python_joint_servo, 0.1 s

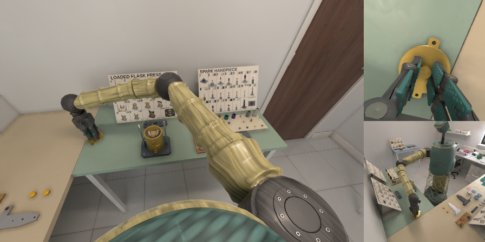R joints 90 12 77 71 95 78 -97, 863 84 804, 0 0 -100, 42 91 0, 21. Torso joints 596. Base. Head -33 44. Camera 119 -45 1449, 60 -40 -70, -55 -83 0
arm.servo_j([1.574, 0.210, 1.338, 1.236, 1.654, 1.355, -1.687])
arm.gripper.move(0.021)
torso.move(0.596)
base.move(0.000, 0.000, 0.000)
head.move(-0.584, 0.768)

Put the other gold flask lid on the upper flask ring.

arm.servo_j([1.580, 0.214, 1.340, 1.243, 1.657, 1.359, -1.685])
arm.gripper.move(0.000)
head.move(-0.581, 0.768)
